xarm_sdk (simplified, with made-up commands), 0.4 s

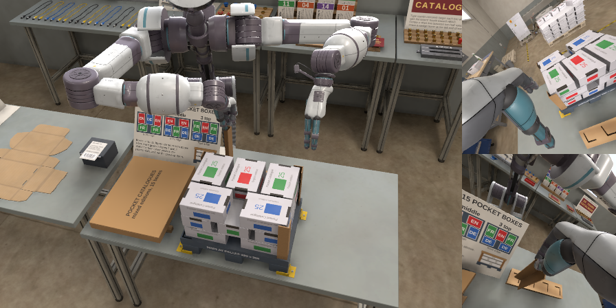R 411 111 1016, 0 0 -100, -92 40 0, 0, tips 19 50 153, 25 67 154, 6 67 154. L 552 427 1085, 0 0 -100, -98 21 0, 119, tips 22 14 152, 30 -130 153, 6 -130 155. Base. Camera 1705 203 2035, -74 -4 -67, -2 100 -5
right.set_servo_cartesian([411.4, 110.5, 1016.5, -179.8, 0.1, -113.6])
right.set_gripper_position(0)
right.move_thumb(19.5, 50.0, 152.6)
right.move_index(25.2, 66.8, 153.9)
right.move_middle(6.3, 67.5, 153.8)
left.set_servo_cartesian([552.0, 426.7, 1085.1, -179.9, -0.1, -101.9])
left.set_gripper_position(850)
left.move_thumb(21.8, 13.6, 151.7)
left.move_index(30.1, -130.0, 153.5)
left.move_middle(5.9, -130.2, 154.5)
base.move(0.0, 0.0, 0.0)

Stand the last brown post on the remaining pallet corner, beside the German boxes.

right.set_servo_cartesian([454.3, 50.3, 1038.0, -180.1, -0.2, -138.1])
right.set_gripper_position(3)
right.move_thumb(25.3, 80.5, 138.4)
right.move_index(28.4, 46.6, 144.8)
right.move_middle(6.9, 58.0, 149.3)
left.set_servo_cartesian([552.3, 426.0, 1084.3, -180.0, 0.0, -101.9])
left.move_thumb(21.9, 13.7, 151.7)
left.move_index(30.2, -129.5, 153.6)
left.move_middle(5.9, -129.8, 154.4)
